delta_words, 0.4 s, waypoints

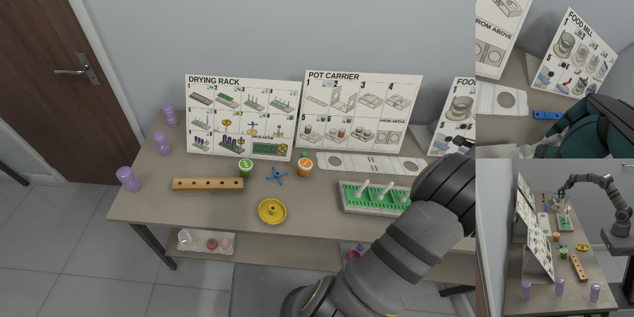R 635 492 377, -1 100 0, 77 0 64, 5, tips 15 27 104, 13 51 105, 6 38 59. Base. Head 5 50. Camera 679, 0 77 64, 100 0 0

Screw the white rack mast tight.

R right 0 close 4t487504500i511498500m500500499 B500500500 E500500
